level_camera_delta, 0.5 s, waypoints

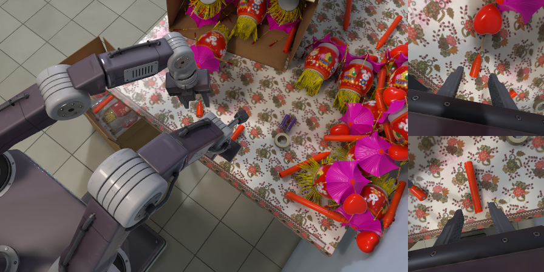R 78 928 314, 15 97 21, 80 0 -61, 50. L 8 927 451, 19 98 0, 98 -19 1, 50. Camera 1742, 3 94 35, 100 -3 0

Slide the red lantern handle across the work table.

R503514502500500500488 L503514500500501499485
